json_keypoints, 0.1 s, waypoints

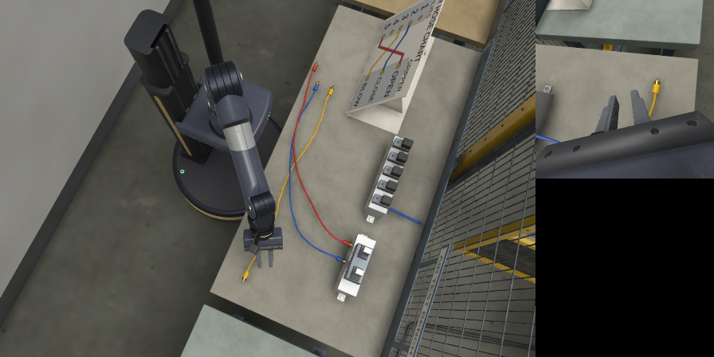R 411 -444 946, 29 -56 -78, -89 -46 0, 22. Base. Camera 502 -540 2292, -14 24 -96, 91 41 -3
{"arm": {"points": [375.9, -377.2, 1039.1, 429.8, -434.2, 945.9, 392.2, -453.9, 945.8]}, "base": [0.0, 0.0, 0.000]}

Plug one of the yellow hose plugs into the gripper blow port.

{"arm": {"points": [361.0, -412.2, 1023.4, 395.3, -484.6, 931.5, 352.7, -491.9, 931.5]}, "base": [0.0, 0.3, 0.000]}
